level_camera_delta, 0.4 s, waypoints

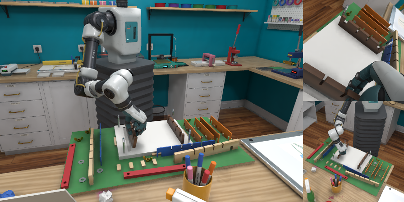R -68 443 704, -18 98 0, 95 18 25, 6, tips 15 35 124, 23 56 126, 6 56 125, -10 42 56, -22 42 51. Base. Camera 522, 1 39 92, 100 -2 0

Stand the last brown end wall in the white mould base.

R487502496505503499494t503525490i498486494m499490495r500499501l500500500
